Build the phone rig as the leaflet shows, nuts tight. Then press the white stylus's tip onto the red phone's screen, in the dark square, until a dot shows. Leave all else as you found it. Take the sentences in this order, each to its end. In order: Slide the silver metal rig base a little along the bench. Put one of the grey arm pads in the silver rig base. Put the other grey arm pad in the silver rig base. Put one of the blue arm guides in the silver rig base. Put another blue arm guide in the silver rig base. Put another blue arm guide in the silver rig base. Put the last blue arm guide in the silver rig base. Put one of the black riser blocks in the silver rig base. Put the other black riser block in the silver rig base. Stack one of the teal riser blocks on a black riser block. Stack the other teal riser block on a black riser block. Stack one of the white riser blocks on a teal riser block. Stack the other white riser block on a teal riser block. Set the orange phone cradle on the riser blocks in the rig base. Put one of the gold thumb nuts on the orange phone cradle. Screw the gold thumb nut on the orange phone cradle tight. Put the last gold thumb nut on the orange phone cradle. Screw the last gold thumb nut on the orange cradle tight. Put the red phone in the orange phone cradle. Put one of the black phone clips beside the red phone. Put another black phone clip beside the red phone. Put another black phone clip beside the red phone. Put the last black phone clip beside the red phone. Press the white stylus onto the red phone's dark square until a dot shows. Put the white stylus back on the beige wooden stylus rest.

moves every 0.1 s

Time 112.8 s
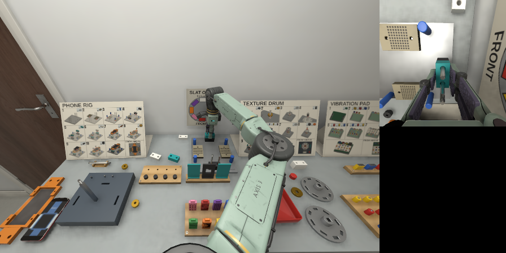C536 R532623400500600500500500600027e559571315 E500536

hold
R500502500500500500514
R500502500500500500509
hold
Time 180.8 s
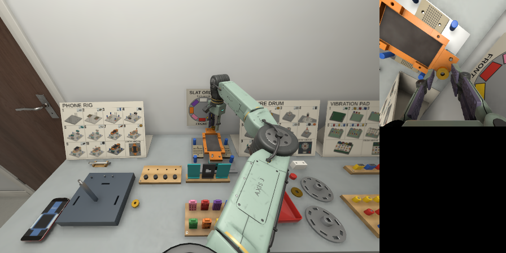C536 R536609400500600500437500578037e558564314 E500536

R500500500500441500500
R500500500500442500500
R500500500500453500500
R500500500500466500480
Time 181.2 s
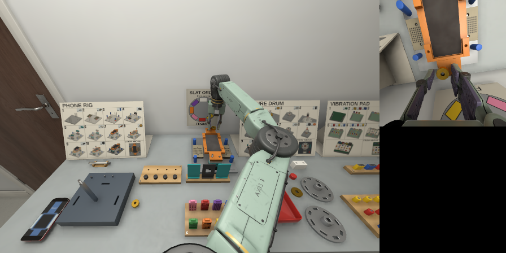C536 R536609400500600500401500510037e558565314 E500536

R500499500500481500500
hold
R500500500
hold
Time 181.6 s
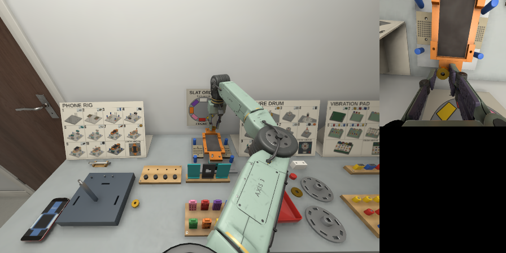C536 R537609400500600500400500493027e558565314 E500536

hold
hold
hold
R500500500500502500500
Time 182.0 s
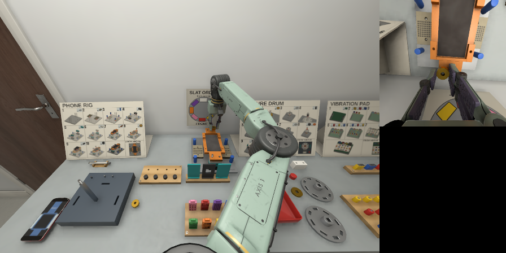C536 R537609400500600500400500494027e558565314 E500536

R500500500500512500500
R500500500500524500500
R500500500500540500500
R500500500500552500500
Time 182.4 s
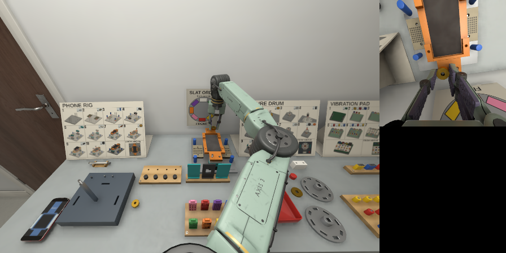C536 R537609400500600500403500525027e558565314 E500536

R500500500500558500500
R500500500500560500500
R500500500500559500500
R500500500500559500500
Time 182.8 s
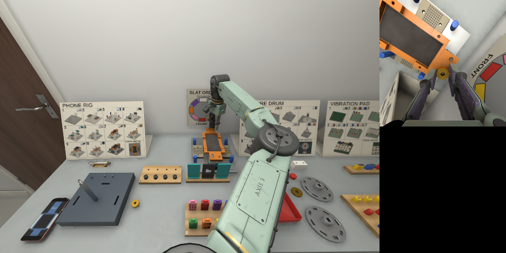C536 R537609400500600500453500588027e558564314 E500536

R500500500500559500500
R500500500500557500500
R500500501500547500500
R500500501500535500500
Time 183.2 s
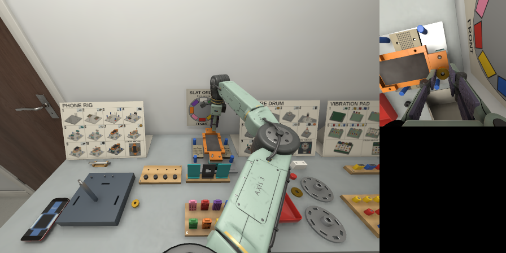C536 R537609400500600500528500596027e558562314 E500536

R500500501500520500500
hold
R500500501500501500500
hold
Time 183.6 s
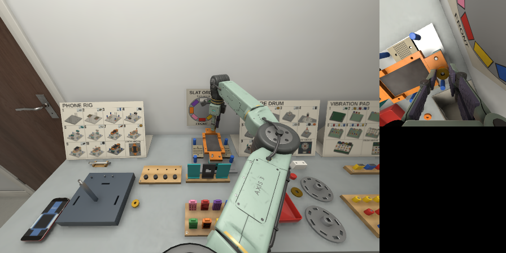C536 R537609400500600500545500589027e558562314 E500536

R500500501500500500515
R500500501500500501510
hold
R500501500500499500500
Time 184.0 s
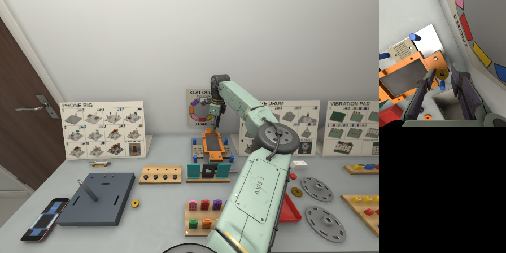C536 R536609401499600500545500589037e557562314 E500536

R500500499500497500500
R500500499500488500500
R500500500500476500500
R500500500500460500500
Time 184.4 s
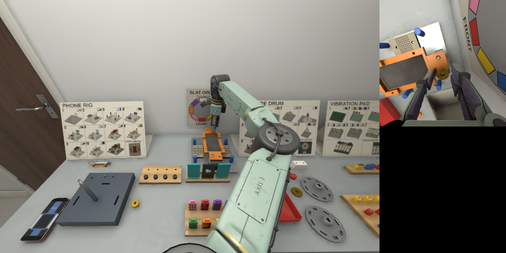C536 R536609401500600500523500597037e558562314 E500536

R500500500500448500500
R500500500500443500500
R500500500500440500500
R500500500500441500500
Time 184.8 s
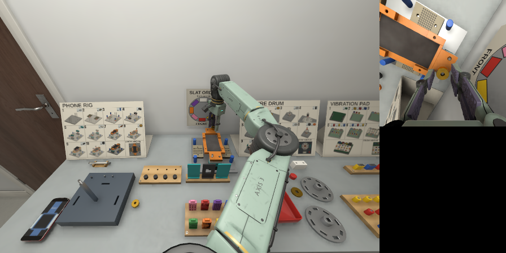C536 R536609400499600500445500584037e558564314 E500536

R500500500500440500500
R500500500500441500500
R500500500500443500500
R500500500501453500500
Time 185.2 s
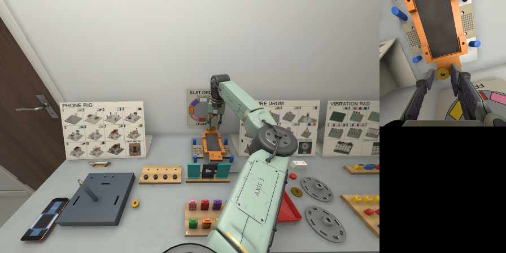C536 R536609400500600500402500518037e558565314 E500536

R500500500501465500480
R500500500500480500500
R500500500
hold
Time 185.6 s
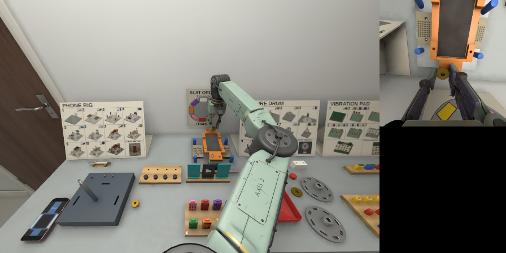C536 R537609400499600500400499493028e558565314 E500536

hold
hold
hold
hold
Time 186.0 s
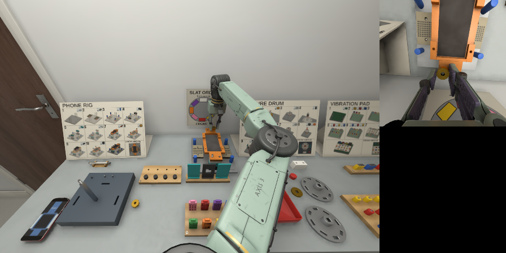C536 R537609400500600500400500494027e558565314 E500536

R500500500500502500500
R500500500500512500500
R500500500500524500500
R500500500500540500500
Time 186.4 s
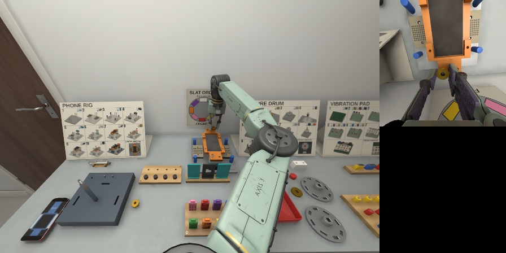C536 R537609400500600500401500516027e558565314 E500536

R500500500500552500500
R500500500500558500500
R500500500500558500500e500501501
R500500500500560500500
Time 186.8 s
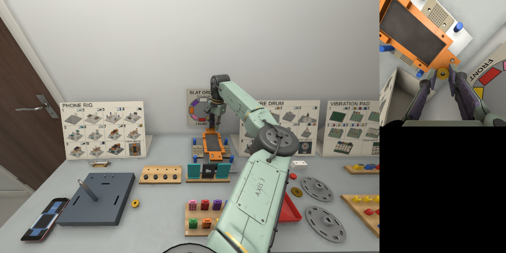C536 R537609400500600500444500583027e558564314 E500536

R500500500500559500500
R500500500500559500500
R500500500500558500500
R500500500499548500500
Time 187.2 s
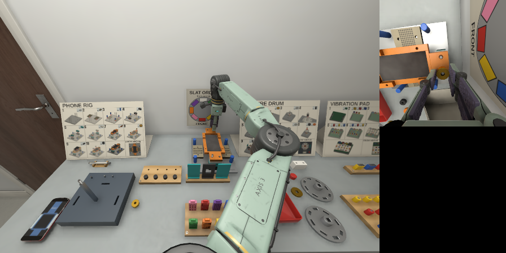C536 R537609400500600500522500598027e558563314 E500536

R500500500499536500500
R500500500500519500500
hold
hold
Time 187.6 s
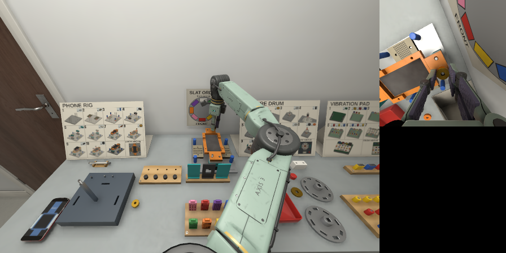C536 R537609400500600500544500590027e558563314 E500536

hold
R500500501500500500514
R500500501500500500510
hold
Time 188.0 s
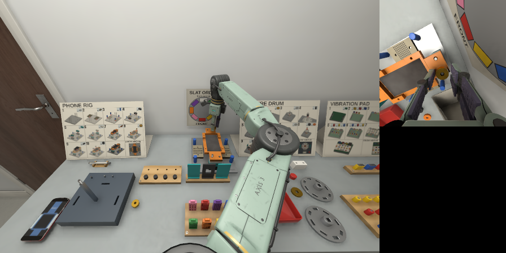C536 R537609401500600500545500590037e558563314 E500536

hold
R500500499500494500500
R500500499500483500500
R500500500500468500500
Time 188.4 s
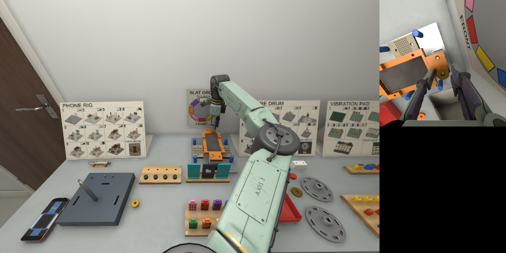C536 R537609400500600500530500595037e558563314 E500536

R500500500500453500500
R500500500500444500500
R500501500500440500500
R500501501500441500500
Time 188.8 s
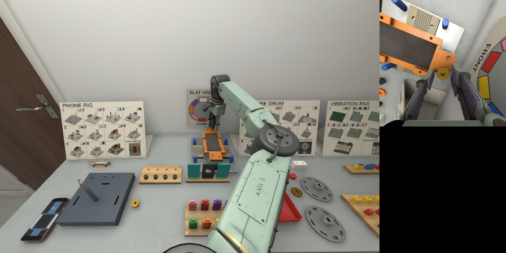C536 R537609400500600500454500589037e558564314 E500536

R500500500500441500500
R500500500500441500500
R500500500500440500500
R500500500500447499500
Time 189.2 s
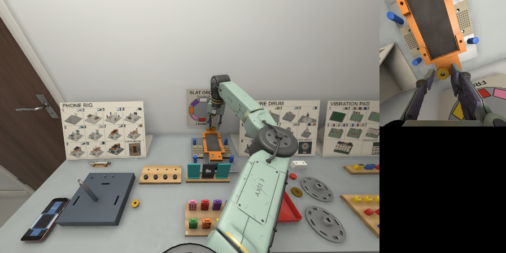C536 R536609400499600500403499526037e558565314 E500536

R500500500500458499500
R500500500500473500480
R500500500500488500500
hold
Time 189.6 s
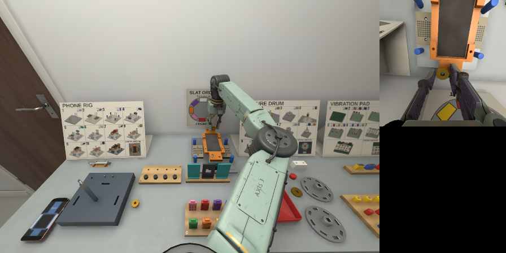C536 R536609400500600500400500494032e558565314 E500536

hold
hold
hold
hold
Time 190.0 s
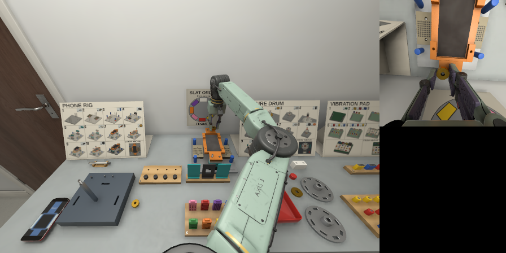C536 R537609400500600500400500494027e558565314 E500536

hold
R500499500500506500500
R500499500500517500500
R500499500500532500500
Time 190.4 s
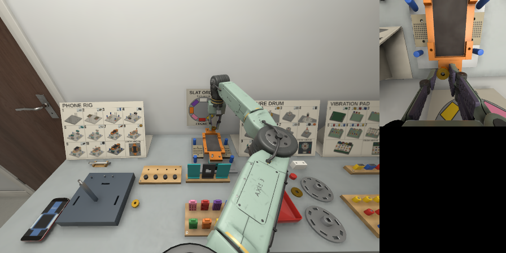C536 R537609400500600500400500504027e558565314 E500536

R500499500500547500500
R500499500500556500500
R500499500500558500500
R500500500500558500500
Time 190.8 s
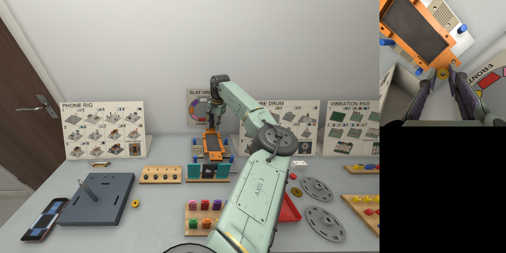C536 R537609400500600500429500570027e558564314 E500536

R500499500500559500500
R500500500500560500500
R500500500500559500500
R500500500500552500500
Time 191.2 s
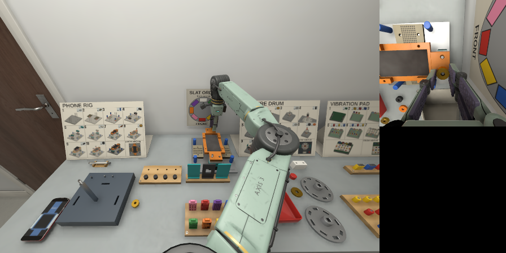C536 R537609400500600500514500599027e558563314 E500536

R500500501500541500500
R500500501500527500500
R500500501500512500500
hold
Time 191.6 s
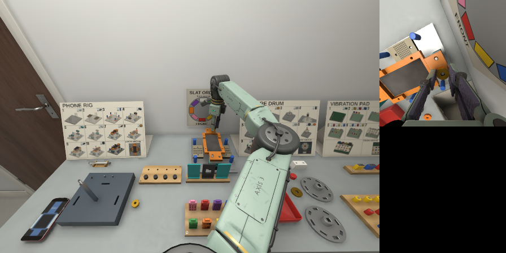C536 R537609400500600500545500589027e558562314 E500536

R500500501500500500500
hold
R500500501500500500515
R500500501500500500510
hold
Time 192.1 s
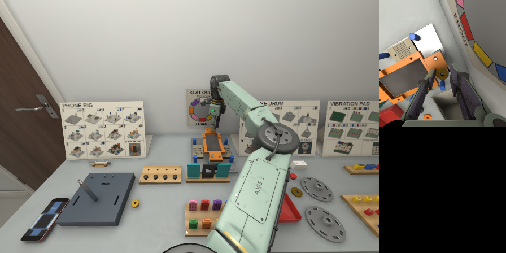C536 R537609401500600500545500589033e557562314 E500536

R500500500500499500500
R500500499500493500500
R500500499500482500500
R500500500500468500500
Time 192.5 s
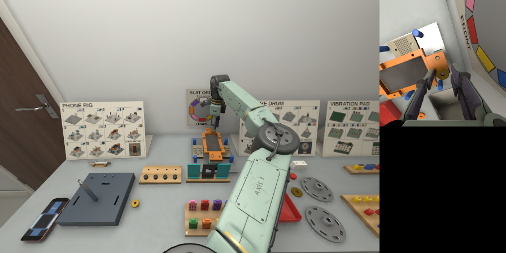C536 R536609400500600500535500594037e558562314 E500536

R500500500500454500500
R500500500500444500500
R500500500500441500500
R500500500500440500500
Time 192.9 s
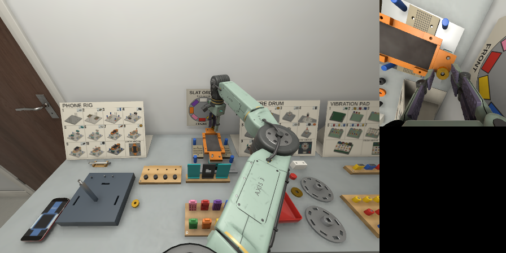C536 R537609400500600500455500589037e558563314 E500536

R500500500500441500500
R500500500500440500500
R500500500500441500500
R500500500500446500500
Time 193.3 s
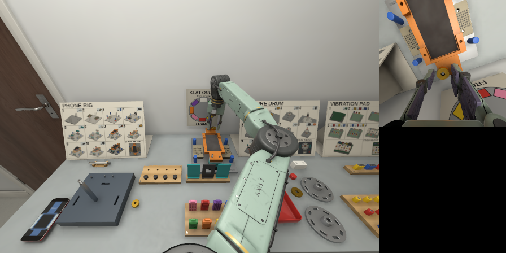C536 R537609400500600500404500526037e558564314 E500536

R500500500500458500500
R500500500500473500480
R500500500500488500500
hold
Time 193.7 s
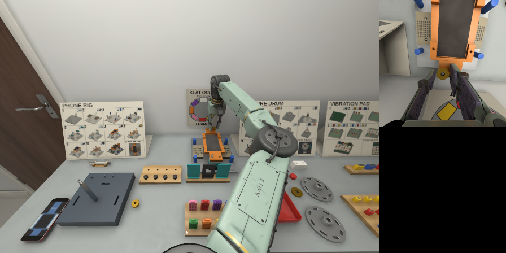C536 R537609400500600500400500494028e558565314 E500536

hold
hold
hold
hold
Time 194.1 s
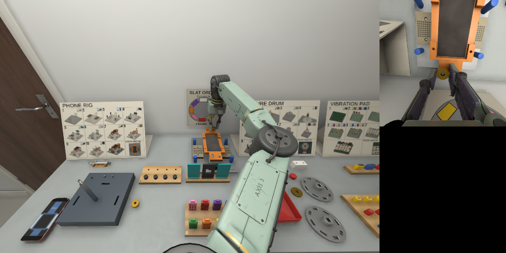C536 R537609400500600500400500494027e558565314 E500536

hold
R500500500500506500500
R500500500500517500500
R500500500500532500500
